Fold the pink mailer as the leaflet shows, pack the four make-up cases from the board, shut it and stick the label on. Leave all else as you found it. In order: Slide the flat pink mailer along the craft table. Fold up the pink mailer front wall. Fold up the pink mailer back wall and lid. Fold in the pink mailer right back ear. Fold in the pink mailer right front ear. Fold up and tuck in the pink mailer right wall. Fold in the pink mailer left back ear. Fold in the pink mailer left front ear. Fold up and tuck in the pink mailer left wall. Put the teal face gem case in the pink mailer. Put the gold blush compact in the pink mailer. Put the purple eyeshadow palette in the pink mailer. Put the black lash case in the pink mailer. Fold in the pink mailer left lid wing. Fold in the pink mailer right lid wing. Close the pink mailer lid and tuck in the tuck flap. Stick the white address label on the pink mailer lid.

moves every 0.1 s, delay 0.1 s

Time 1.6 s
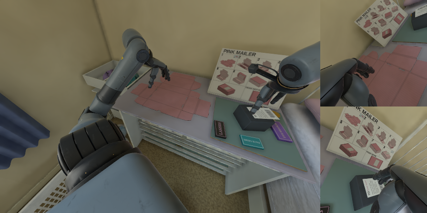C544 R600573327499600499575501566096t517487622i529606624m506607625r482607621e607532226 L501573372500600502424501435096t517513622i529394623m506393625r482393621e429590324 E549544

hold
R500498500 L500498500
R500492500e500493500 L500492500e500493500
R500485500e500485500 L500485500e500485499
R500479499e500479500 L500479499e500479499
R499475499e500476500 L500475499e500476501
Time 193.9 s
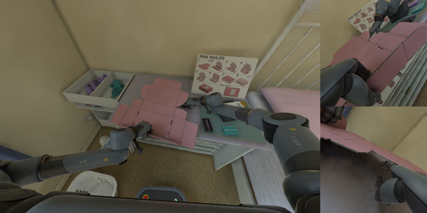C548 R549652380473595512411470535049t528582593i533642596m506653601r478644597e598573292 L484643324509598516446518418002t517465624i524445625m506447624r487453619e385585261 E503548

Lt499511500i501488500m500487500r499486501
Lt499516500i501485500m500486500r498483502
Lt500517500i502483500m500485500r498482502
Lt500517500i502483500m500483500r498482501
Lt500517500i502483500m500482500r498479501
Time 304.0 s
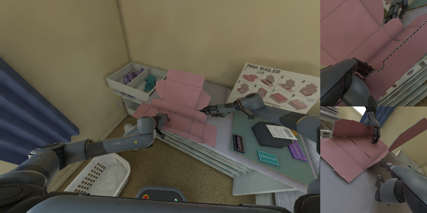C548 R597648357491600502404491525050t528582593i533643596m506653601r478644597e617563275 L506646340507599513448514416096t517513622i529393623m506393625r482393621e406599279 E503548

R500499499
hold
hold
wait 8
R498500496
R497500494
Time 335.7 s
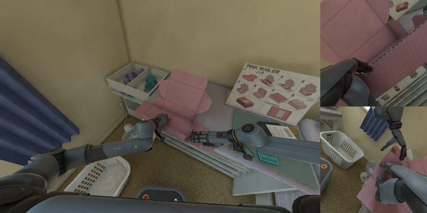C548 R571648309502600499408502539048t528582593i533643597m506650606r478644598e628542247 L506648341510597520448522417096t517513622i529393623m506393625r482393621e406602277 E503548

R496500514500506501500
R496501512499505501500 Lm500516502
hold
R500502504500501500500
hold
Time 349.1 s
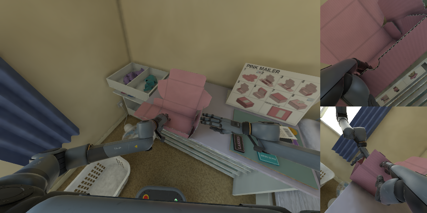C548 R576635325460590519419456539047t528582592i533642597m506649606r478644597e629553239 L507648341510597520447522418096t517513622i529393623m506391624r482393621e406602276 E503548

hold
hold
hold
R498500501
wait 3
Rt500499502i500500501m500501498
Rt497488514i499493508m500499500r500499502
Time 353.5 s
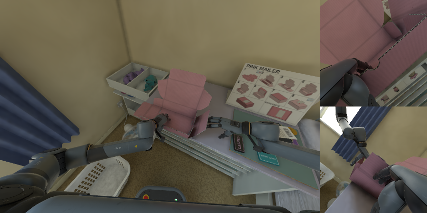C548 R576635325460590519419455539096t517489622i529605624m506607624r482606621e629553239 L507648342510597520447522418096t517513622i529393623m506391624r482393621e406602277 E503548

R489492507501499502500t500513500i499489499m500489499r501489499
R489492507t500511500i499490500m500489500r501489500
R489492507501500501500t500507500i499489500m500488500r501489500
R488492507501500502500t500507500i499494500m500488500r501488500
R489492506501499502500t500505500i500496500m500495500r501490500
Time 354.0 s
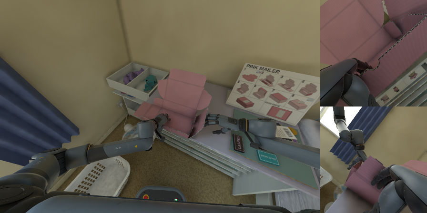C548 R571631328458588520420453538059t517510624i527584625m506587625r484589621e629554240 L507648342510597520447522418096t517513622i529393623m506391624r482393621e406602277 E503548

R489493506501499502500t500499500i500499500r500495500
R489493506502500504500t500507500i500494500m500499500r500497500
R488493507502500505500t501520497i499487498m500495499
R488493507502500504500t503533492i499481496m500491498r500499500
R488493507502500503500t500494500i500504500m500501500
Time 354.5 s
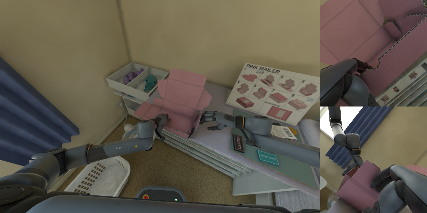C548 R564626331452585523423447536039t517521623i526575624m506578624r485579621e629556241 L507648342510597520447522418096t517513622i529393623m506391624r482393621e406602277 E503548

R487495507501500503500
R487495507501500503500m500507502
R487496508500500501500m500505502
R487496508499500499500m500504501
R486498508499500497500
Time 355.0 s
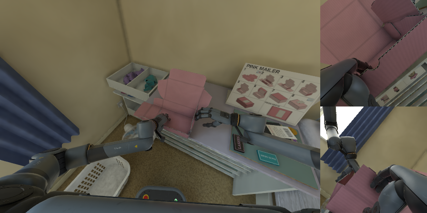C548 R558623334448582524426443534046t517516623i526578624m506579625r485579621e629559243 L507648342510597520447522418096t517513622i529393623m506391624r482393621e406602277 E503548

R486499508499500496500
R490500506499500497500
Rm500502500
hold
hold
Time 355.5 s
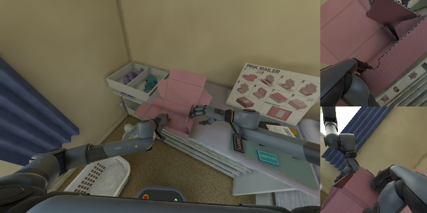C548 R553622337452585523423447535047t517515623i526578624m506579625r485579621e628559246 L507648342510597520447522418096t517513622i529393623m506391624r482393621e406602277 E503548

R497502504499500499500 Lm500534502
R494503506498500498500i500501501
R492504507498500498500
R492504507499501497500m500501500
R492505506498501496500
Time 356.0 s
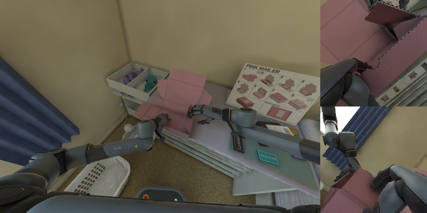C548 R551623338454586522422449536047t517515623i526577625m506580625r485579621e628560248 L507648342510597520447522418096t517513622i529393623m506391624r482393621e406602277 E503548

R492505506498500496500i500503500m500499500 Lm500534501
R493506505498500496500
R494507505498500496500i500504500 Lm500535501
R494508504498500496500m500499500
R494508504498500495500i500504500
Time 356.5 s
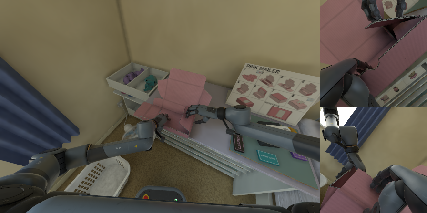C548 R548625340460590519419456538047t517515623i526578625m506579625r485579621e627560253 L507648342510597520447522418096t517513622i529393623m506391624r482393621e406602277 E503548

R496509504497500495500
R497510504497500495500
R497511503498500496500i500500501
R498511503498500496500i500498500
R499513502497500496500
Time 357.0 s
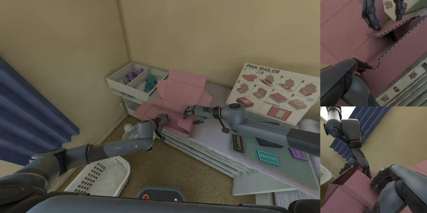C548 R546629341467593516416463539048t517515623i527581625m506578624r485579621e626559257 L507648342510597520447522418096t517513622i529393623m506391624r482393621e406602277 E503548

R499515502i500497499
R500514502498501497500m500501502 L495521497
Rm500502503
Ri500497500
Rm500502504
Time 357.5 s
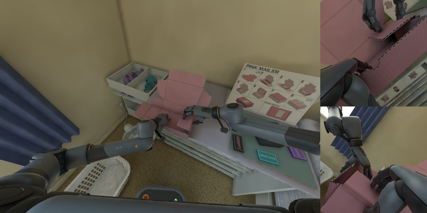C548 R546629341469594516415465539047t517515623i527580624m506577623r485579621e625558259 L507649342510597520448523418096t517513622i529393623m506391624r482393621e407602277 E503548

Ri500497500m500503504
R500511502i500497500
R500509502497500498500i500497500m500504504
R500507502
R500506502i500499500m500505504 Lm500536500
Ri500501500
R499507502i500502500m500506503
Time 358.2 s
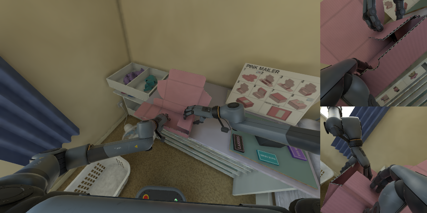C548 R546629341469594516415466540045t517515623i526576625m506577625r485579621e625557259 L507648342510597520448523418096t517513622i529393623m506391624r482393621e406602277 E503548

L494521496
Rm500507502
L494520496
L494516496
Rm500507502 L494512496
Rm500507502 L495507497
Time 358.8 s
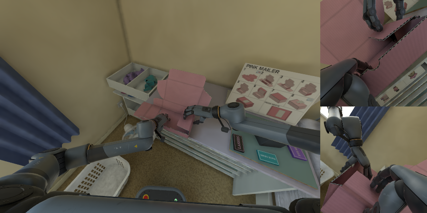C548 R546629341470594515415466540046t517515623i526578624m506577625r485579621e625557259 L507648341510598519447522418096t517513622i529393623m506394624r482393621e406602277 E503548

L495505498m500529500
Rm500507502 L496507499m500522500
L497509499m500515500
Lm500509500
Lm500505501
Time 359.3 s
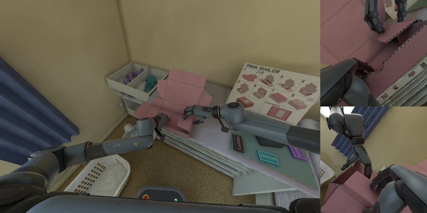C548 R546629341470594515415466540047t517515623i526578624m506579625r485579621e625557259 L506646341508598516447518417094t517513622i529393623m506411625r482393621e406600278 E503548

Lm500502501
Lm500499502
Rm500505501 Lm500496502
Lm500493502
Rm500504501 Lm500489501
Lm500486501
